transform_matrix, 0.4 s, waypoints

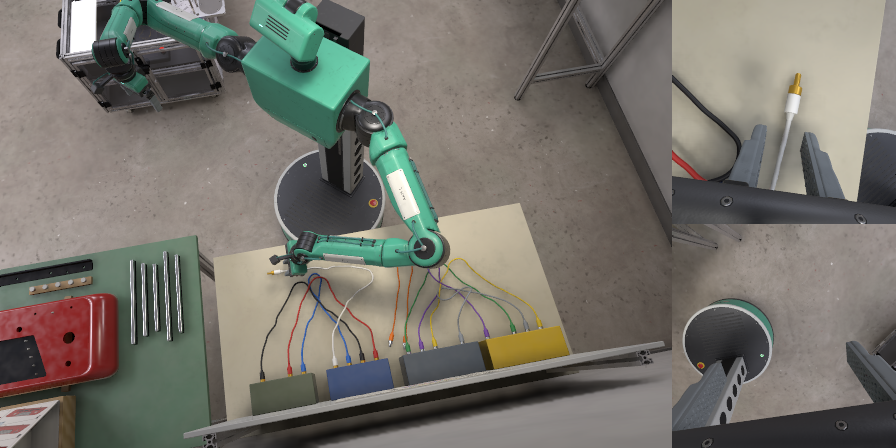R 347 -434 375, 0 0 -100, 0 -100 0, 110. L 513 186 65, 29 -30 -91, -73 -69 -1, 32. Base. Camera 729 568 1546, -28 -21 -94, -53 84 -3
right matrix: 1.000 0.001 0.000 0.347 0.001 -1.000 0.001 -0.434 0.000 -0.001 -1.000 0.375; gripper: 0.110
left matrix: 0.620 -0.728 0.292 0.513 -0.662 -0.685 -0.303 0.186 0.421 -0.005 -0.907 0.065; gripper: 0.032
base: 0.000 0.000 0.000

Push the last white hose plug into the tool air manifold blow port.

right matrix: 1.000 0.001 -0.002 0.347 0.001 -1.000 0.001 -0.434 -0.002 -0.001 -1.000 0.375
left matrix: 0.604 -0.745 0.284 0.522 -0.677 -0.667 -0.310 0.170 0.420 -0.005 -0.907 0.046; gripper: 0.027
